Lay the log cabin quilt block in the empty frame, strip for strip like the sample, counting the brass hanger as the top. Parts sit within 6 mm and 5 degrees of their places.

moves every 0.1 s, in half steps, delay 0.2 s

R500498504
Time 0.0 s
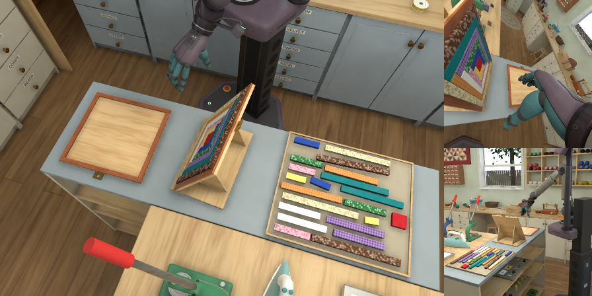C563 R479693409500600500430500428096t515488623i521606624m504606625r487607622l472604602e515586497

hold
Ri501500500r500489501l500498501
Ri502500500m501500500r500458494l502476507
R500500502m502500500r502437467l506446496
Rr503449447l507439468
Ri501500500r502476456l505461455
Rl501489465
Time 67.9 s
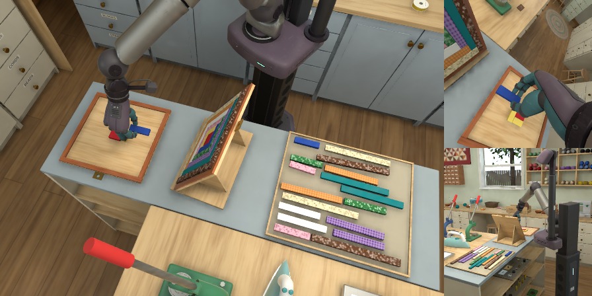C563 R428725382509596526476528407016t515530624i524562625m506561625r490543556l478542551e495623436

R400578510
R425558508
R445542506500498502500
R467524505
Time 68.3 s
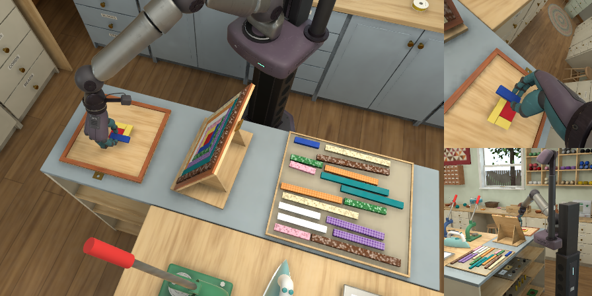C563 R409740383509596528477529407016t515530624i524562625m506561625r490543556l478542551e478641433

hold
hold
hold
hold
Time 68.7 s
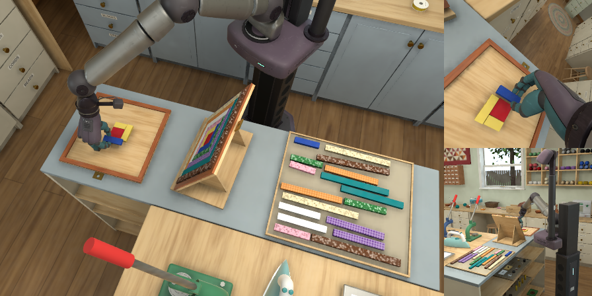C563 R403745384508596528478529407016t515530624i524562625m506561625r490543556l478542551e473649433

hold
hold
hold
R504498500
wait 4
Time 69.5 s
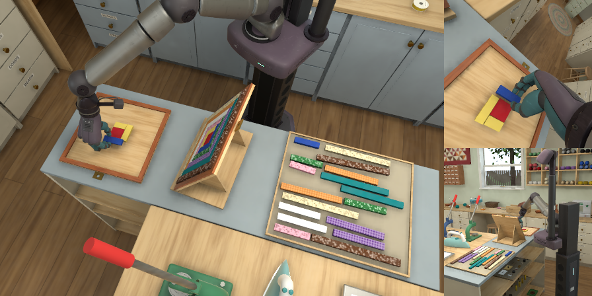C563 R403745384508596528478529407016t515530624i524562625m506561625r490543556l478542551e473649433

R502512502500502498500
R502526502500504498500
R502530502
R500524502
R502512504
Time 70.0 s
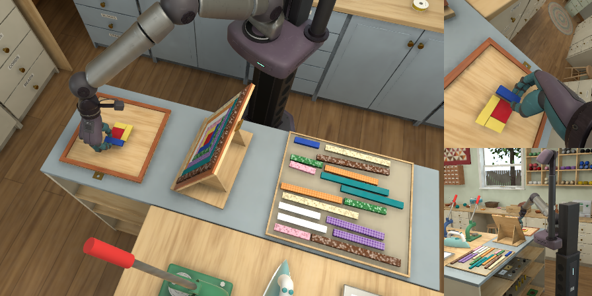C563 R404747384509595528477530407016t515530624i524562625m506561625r490543556l478542551e472650432

R503506506e503504494
R503502508
Rt501509498i499496499m500497499
Rt500503500i500499500m500499500
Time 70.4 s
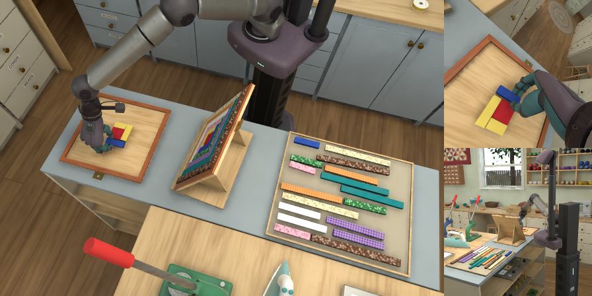C563 R404750384509596528477530407016t515530624i524562625m506561625r490543556l478542551e472651432

Rt500499500i500501500m500501500
R502498502t500497500i500503500m500503500
Rt500496500i500504500m500504500
Rm500503500
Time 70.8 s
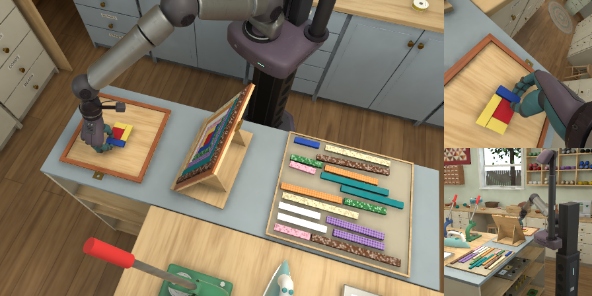C563 R404750384509595528477530407019t515528625i524563625m506562626r490543556l478542551e472651432

Rt500499500i500503500m500503500r500498503l500499503
Rr500497504
Ri500501500r500498507l501498506
hold
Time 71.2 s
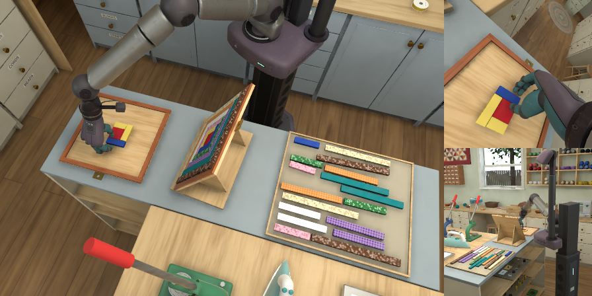C563 R404750385509595528477530407026t514525625i524567625m506566626r490542558l478541552e472651432

Rr500500504l500500503
Rr500500502l500500502
Rr500500502l500500502
Rr500500502
hold
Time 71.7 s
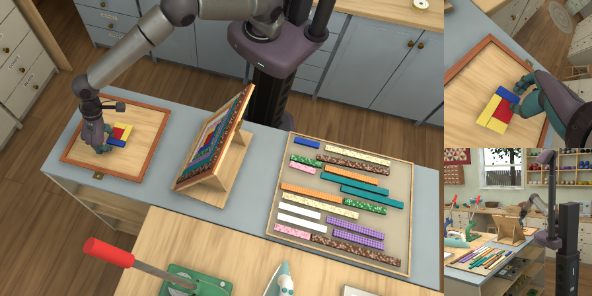C563 R404750385509595528477530407026t515526625i524567625m506567626r490540564l478540558e472651432

hold
R502486502
R504474502t500501500i500499500
R520462502
R540454500
